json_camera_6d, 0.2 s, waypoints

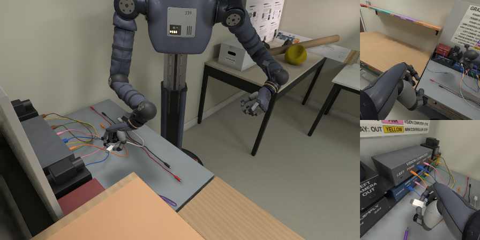R -275 120 864, -27 95 14, -90 -30 32, 6, tips 18 32 106, 18 61 108, 6 45 65, -10 42 58, -21 41 53. L 261 -47 924, -80 45 40, 8 -58 81, 13, tips 17 -27 107, 17 -67 108, 6 -44 74, -10 -40 66, -21 -39 60. Base. Camera 786, 6 -81 -59
{"right": {"position": [-0.275, 0.120, 0.864], "rotation": [-0.348, 0.042, -0.937, -0.899, -0.299, 0.320], "gripper": 0.006, "thumb": [0.018, 0.032, 0.106], "index": [0.018, 0.061, 0.108], "middle": [0.006, 0.045, 0.065], "ring": [-0.010, 0.042, 0.058], "little": [-0.021, 0.041, 0.053]}, "left": {"position": [0.261, -0.047, 0.924], "rotation": [-0.599, -0.676, -0.429, 0.075, -0.581, 0.810], "gripper": 0.013, "thumb": [0.017, -0.027, 0.107], "index": [0.017, -0.067, 0.108], "middle": [0.006, -0.044, 0.074], "ring": [-0.010, -0.040, 0.066], "little": [-0.021, -0.039, 0.060]}, "base": [0.000, 0.000, 0.000]}

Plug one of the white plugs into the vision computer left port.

{"right": {"position": [-0.301, 0.122, 0.862], "rotation": [-0.434, 0.009, -0.901, -0.844, -0.354, 0.403], "gripper": 0.002, "thumb": [0.018, 0.033, 0.105], "index": [0.019, 0.057, 0.106], "middle": [0.006, 0.045, 0.064], "ring": [-0.010, 0.042, 0.058], "little": [-0.021, 0.041, 0.052]}, "left": {"position": [0.261, -0.047, 0.924], "rotation": [-0.599, -0.676, -0.429, 0.075, -0.581, 0.810], "gripper": 0.013, "thumb": [0.017, -0.027, 0.107], "index": [0.017, -0.067, 0.108], "middle": [0.006, -0.044, 0.075], "ring": [-0.010, -0.040, 0.067], "little": [-0.021, -0.039, 0.060]}, "base": [0.000, 0.000, 0.000]}
